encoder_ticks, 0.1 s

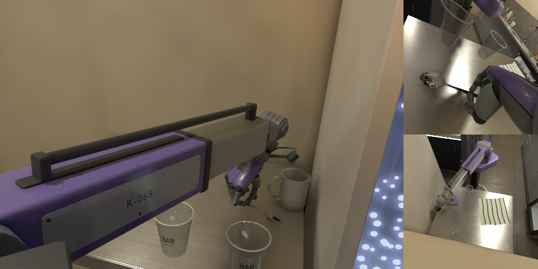R joints 66 84 219 10 -114 -161, 305 -549 30, 1 -10 -100, -11 99 -10, 0, tips 18 39 104, 20 54 103, 7 33 75, -8 29 68, -17 31 60. Torso joints 709. Camera -254 -112 526, 81 -44 -38, -47 -88 2
2802,3008,219,2159,749,214,0,18,39,104,20,54,103,7,33,75,-8,29,68,-17,31,60,709

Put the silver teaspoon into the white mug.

2800,3016,213,2155,758,215,0,19,42,102,20,52,102,7,33,75,-8,29,67,-16,31,61,709
